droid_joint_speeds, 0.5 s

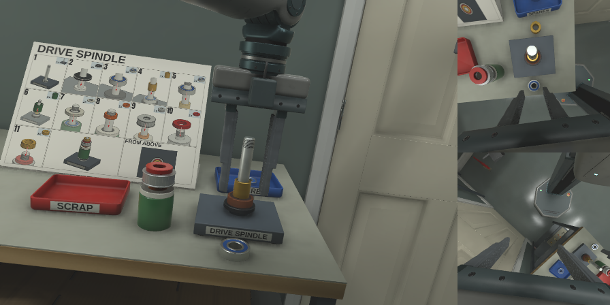R joints -9 145 31 133 -39 64 -129, 371 -238 1244, 0 0 -100, 0 100 0, 128. L joints 90 51 -93 132 -93 87 47, 456 226 994, 0 0 -100, -55 -84 0, 49. Torso joints 760. Base. Camera 79 562 1173, 76 -60 -26, -59 -80 13

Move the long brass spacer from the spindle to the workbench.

[0.00, 0.00, 0.00, 0.00, 0.00, 0.00, 0.00, 0.00, 0.16, -0.32, 0.09, -0.42, 0.21, 0.11, -0.09, 0.62, -0.002, 0.000, 0.000, 0.000]
